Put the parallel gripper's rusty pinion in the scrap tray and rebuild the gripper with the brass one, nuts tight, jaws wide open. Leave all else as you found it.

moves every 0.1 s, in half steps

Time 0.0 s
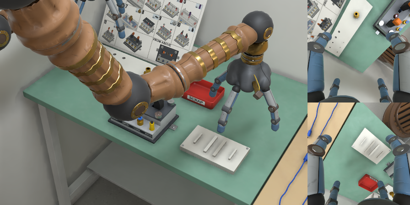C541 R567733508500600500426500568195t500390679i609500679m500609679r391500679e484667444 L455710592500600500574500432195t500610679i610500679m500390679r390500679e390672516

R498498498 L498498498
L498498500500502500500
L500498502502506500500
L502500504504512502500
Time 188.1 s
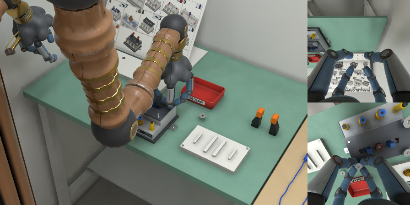C541 R515756544500600500503500600018t500481678i518501678m499519677r481499677e477692447 L417720569526588538406533488050t500535679i535500679m500465679r466500679e346678455

R500496500500404500500
R500496500500404500500t500511494i484497491m503486492r513502493e497500506
R500496498500404500500
R498496498500404500500
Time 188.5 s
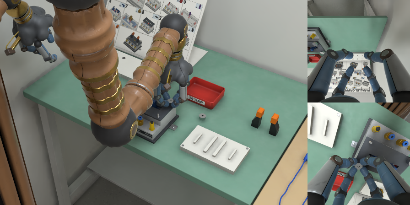C541 R515756544500600500435500576018t500481678i518500678m500519677r481499677e477692448 L417720570526588538406533488050t500535679i535500679m500465679r466500679e346679455

R500498498500404500500
R500498500500404498500
R498496500500404498500
R498496498500404500500i483500491m500486492r512500494
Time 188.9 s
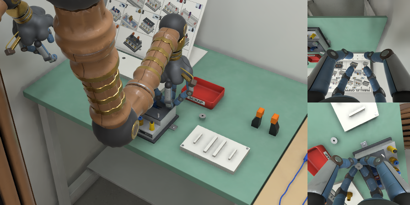C541 R515756544501600499401501513018t500481678i518499678m501519677r481500677e477692447 L417720570526588538406533488050t500535679i535500679m500465679r466500679e346679455

R500498498500404500500
R500498498500404500500
R498496498500404500500
R498496498500416500500
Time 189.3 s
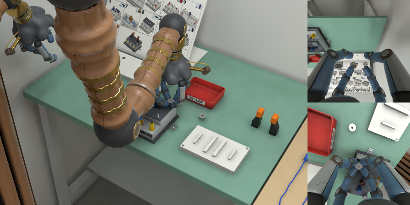C541 R515756544501600499418500442018t500481678i518500678m500519677r481499677e478692447 L417720570526588538406533488050t500535679i535500679m500465679r466500679e346679455

R500498498500434500500
R500498498502458500500
R498498498502482500500
R498498498500496500500
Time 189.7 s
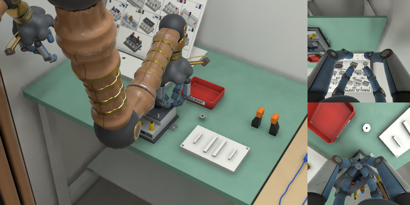C541 R515756544501600500442500418018t500481678i518500678m500519677r481499677e478692446 L417720570526588538406533488050t500535679i535500679m500465679r466500679e346678455

Rt500507496i489498494m501491495r507501496
hold
Rt500504498i494499497m500495498r504500498
Rt500501500i499500500m500499500r501500500
Rt500499500i501500500m500501500r499500500
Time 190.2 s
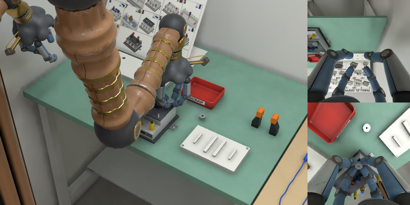C541 R515756544501600500442500418021t500480678i520500679m500521678r480499678e479692447 L417720570526588538406533488050t500535679i535500679m500465679r466500679e346679455

R500498498t500499500i501500500m500501500r499500500
Rt500498499i502500499m500502499r498500499
Rt500498499i502500499m500502499r497500499
Rr498500500
Rt500498501i503500501m500502501r498500501
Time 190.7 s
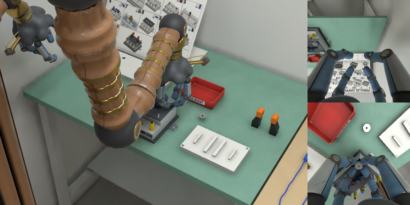C541 R515756544501600500442500418025t500478677i522500678m500522677r478499677e479692447 L417720570526588538406533488050t500535679i535500679m500465679r466500679e346679455

Rt500498501i503500501m500502501r498500501
Rt500498501i503500501m500502501r498501501
R498498498500512500500m500502501
R498498498500532500500
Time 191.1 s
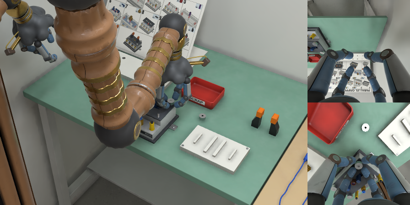C541 R515756544501600500437500423030t500475678i525500679m500525678r475500678e479692447 L417720570526588538406533488050t500535679i535500679m500465679r466500679e346679455

R498498498500556500500i501500500
R498500498500578500500t500499500
R500500500500592500500
R500498498500596500500r499500500
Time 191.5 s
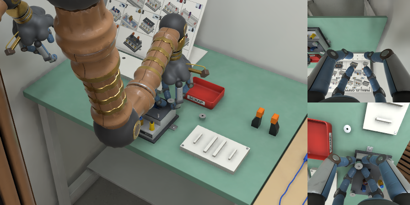C541 R515756544500600499404500473031t500474679i526500679m500525679r475500678e478692447 L417720570526588538406533488050t500535679i535500679m500465679r466500679e346679455

R500498498502596500500
R498500498502596500500
R498500498500596500500
R498498500500596500500
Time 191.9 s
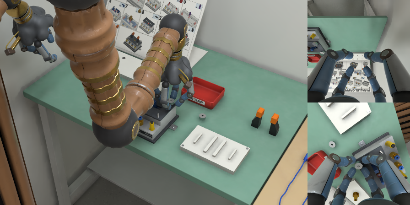C541 R515756544500600500407500537031t500474679i526500679m500525679r474500678e477692447 L417720570526588538406533488050t500535679i535500679m500465679r466500679e346679455

R500498500500596500500
R500498498500596500500
R498498498500596500500
R498498498500596500500
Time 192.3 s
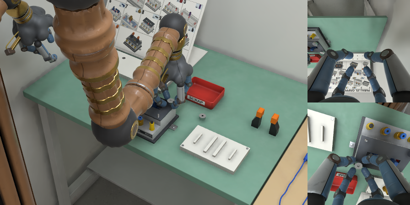C541 R515756544500600500456500590031t500474679i526500679m500525679r474500678e477692448 L417720570526588538406533488050t500535679i535500679m500465679r466500679e346679455

R500498498500594500500
R500500498502594500500
R498500498502596500500
R500500496500596500500
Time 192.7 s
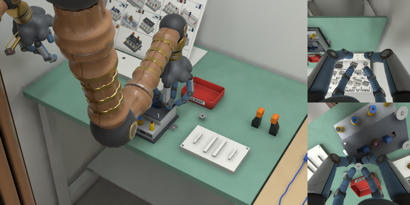C541 R515756544500600500536500593031t500474678i525500679m500525679r474500678e476692447 L417720570526588538406533488050t500535679i535500679m500465679r466500679e346679455

R500498498500596500500
R500498498502596500500
R500498498502596500500
R498500498500596500500
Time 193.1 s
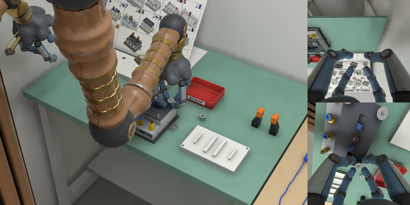C541 R515756544500600501590499544031t500474679i526500679m500525679r474500678e475692447 L417720570526588538406533488050t500535679i535500679m500465679r466500679e346679455

R500500498500596500500
R500500498502596500500
R498498498502596500500
R498498496500596500500
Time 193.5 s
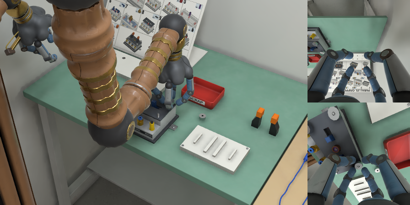C541 R515756544501600501596500472031t500474679i526500679m500525679r474500678e475692448 L417720570526588538406533488050t500535679i535500679m500465679r466500679e346679455

R498498498500594500500e489498505
R500498498502594500500
R498498498502596500500
R500500496500596500500
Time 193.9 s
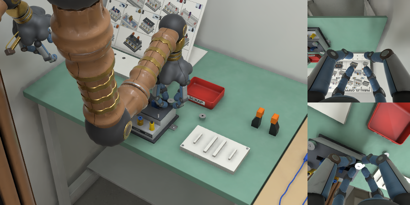C541 R515756544501600501553500415031t500474679i526500679m500525679r474500678e473692448 L417720570526588538406533488050t500535679i535500679m500465679r466500679e346678455

R500500498500596500500
R500498500500592500500
R498498498500574500500
R498500498500552500500r498497501
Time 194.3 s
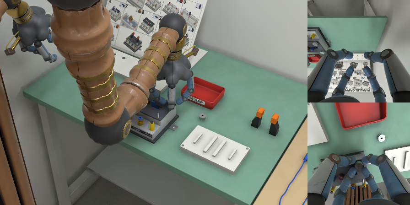C541 R515756544501600500493500400031t500474679i526500679m500525679r475501678e473691449 L417720570526588538406533488050t500535679i535500679m500465679r466500679e346678455

R500500498500528500500
hold
R498498498
hold
Rt500503500i497500500m500497500r503500500
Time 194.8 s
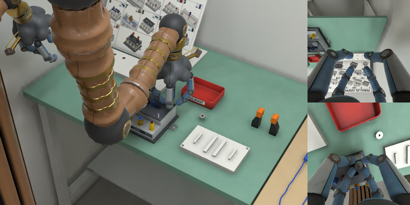C541 R515756544501600500486500401031t500474679i526500679m500525679r474500678e473691449 L417720570526588538406533488050t500535679i535500679m500465679r466500679e346678455

Rt500504500i495500500m500495500r504500500
Rt500504500i495500500r504500500
Rt500504500i495500500m500495500r505500500
Rt500504500i496500500m500496500r505500500
